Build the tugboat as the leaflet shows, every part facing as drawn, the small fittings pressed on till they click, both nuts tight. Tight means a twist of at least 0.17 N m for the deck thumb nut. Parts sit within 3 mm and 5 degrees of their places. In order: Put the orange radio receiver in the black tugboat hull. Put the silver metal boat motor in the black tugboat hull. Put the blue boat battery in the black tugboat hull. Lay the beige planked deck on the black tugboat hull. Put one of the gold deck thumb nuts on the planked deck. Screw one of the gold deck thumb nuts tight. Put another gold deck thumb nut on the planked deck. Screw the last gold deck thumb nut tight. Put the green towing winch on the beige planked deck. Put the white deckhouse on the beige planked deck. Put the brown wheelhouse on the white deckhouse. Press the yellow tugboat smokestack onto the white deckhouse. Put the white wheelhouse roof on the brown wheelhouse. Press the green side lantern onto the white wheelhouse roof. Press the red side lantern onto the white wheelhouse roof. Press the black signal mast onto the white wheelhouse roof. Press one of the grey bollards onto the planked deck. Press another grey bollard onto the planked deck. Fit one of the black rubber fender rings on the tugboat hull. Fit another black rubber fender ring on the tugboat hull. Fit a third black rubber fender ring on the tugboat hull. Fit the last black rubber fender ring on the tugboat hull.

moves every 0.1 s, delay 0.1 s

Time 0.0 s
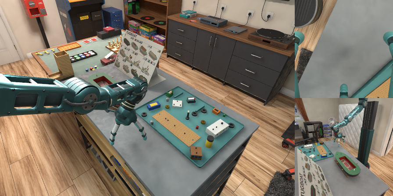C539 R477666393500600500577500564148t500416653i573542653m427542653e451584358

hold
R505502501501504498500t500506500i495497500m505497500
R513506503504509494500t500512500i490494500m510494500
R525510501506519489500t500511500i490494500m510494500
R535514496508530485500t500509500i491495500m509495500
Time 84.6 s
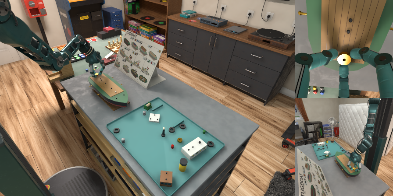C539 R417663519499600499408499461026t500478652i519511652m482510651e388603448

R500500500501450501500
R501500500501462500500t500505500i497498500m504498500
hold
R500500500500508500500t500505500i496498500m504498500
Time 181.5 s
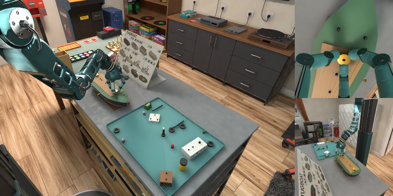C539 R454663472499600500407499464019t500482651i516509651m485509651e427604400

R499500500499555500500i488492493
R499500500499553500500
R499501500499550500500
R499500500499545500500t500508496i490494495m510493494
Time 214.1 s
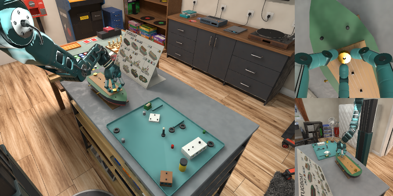C539 R452662475500600500401500513028t500479651i520511652m481511652e427594414

R500500499501445499500
R501500499501445499500
R501500499500444499500
R501500500500445500500t500499501
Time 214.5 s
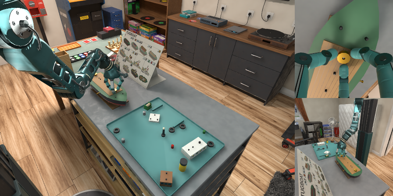C539 R452662475500600501421500438029t500478652i520512652m480512652e426605400

R501500501501457500500t500504501i496498501m504497500
R501500500501478500500i496498500
Rt500505500i496498500m505497500
Rm502499500
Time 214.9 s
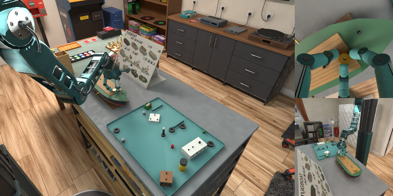C539 R452662475500600501460501408023t500481653i518510653m483510653e429607394

R500500500500500500500t500506497i492496496m507496496
Rt500512494i484491491m516491491
Rt500518490i477487485m523487485
hold
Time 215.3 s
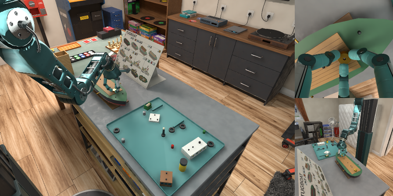C539 R452662475500600501460501408018t500484652i516509651m485509652e429607394

Rt500513494i482490490m517490490
hold
R500499500500506500500
R500500500500516500500t500513493
R500500500500523500500
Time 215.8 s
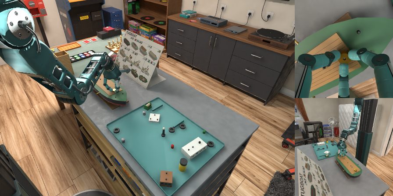C539 R452662475500600501455501411018t500484652i516509652m485509652e429607394

R500499500500526500500
R500499500500526500500
R500500500500526500500
R500499500500526500500
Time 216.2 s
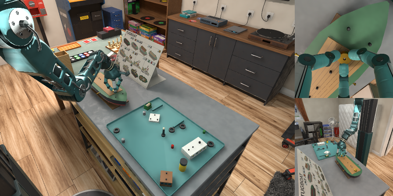C539 R452662475500600501426501433018t500484651i516509652m485509652e427606397

R500499499500526500500
R500500500500526500500
R500499500500526501500
R500499499500526501500
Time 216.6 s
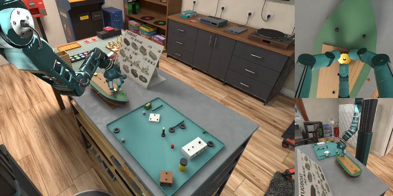C539 R452662475500600501406501465018t500484651i516509652m485509652e426603402

R500499500500526500500
R499500500500526500500
R499499500500526500500
R499499500500526500500
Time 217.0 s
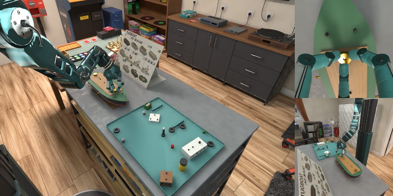C539 R453662475500600502400500507018t500484651i516509652m485509652e426597410

R499499500499526501500t500515493i479488488m520489488
R499499500500526501500t500517491i477487486m522488486
R499499500500526500500t500515493i479488488m520489488
R499499500500520500500t500517491i477487486m522488486
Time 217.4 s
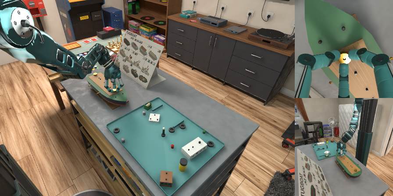C539 R453662475500600501408500539018t500484651i516509652m485509652e427592416

R499499500500510500500t500519490i475486484m524487484
R499499500500503501500
hold
hold
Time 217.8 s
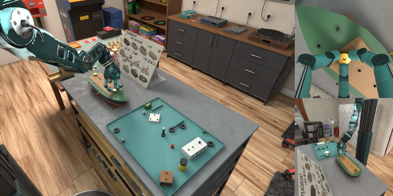C539 R453662475500600501414500552017t500484651i516509652m485509652e428588420

hold
R499499500
hold
hold
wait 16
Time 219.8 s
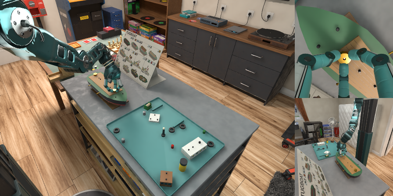C539 R453662475500600501414500552017t500484651i516509652m485509652e428588420

hold
hold
hold
hold
hold
hold
hold
hold
hold
hold
hold
Ri475485483m524487484
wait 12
